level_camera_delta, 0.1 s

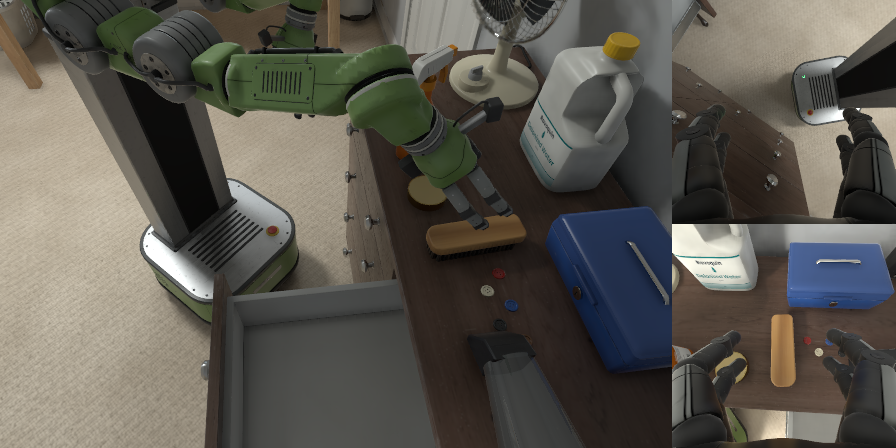R 209 476 430, 64 76 12, 19 0 -98, 96, tips 18 -56 147, 18 56 147, -18 55 147, -18 -56 147. L -111 588 794, -26 93 -26, -65 3 76, 126, tips 18 74 147, 18 -74 147, -18 -74 147, -18 74 147. Camera 1505, 0 80 60, 100 0 0

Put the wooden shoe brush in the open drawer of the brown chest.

R500523500500500500501t500500501i500500500m500501500r500500500 L500523500
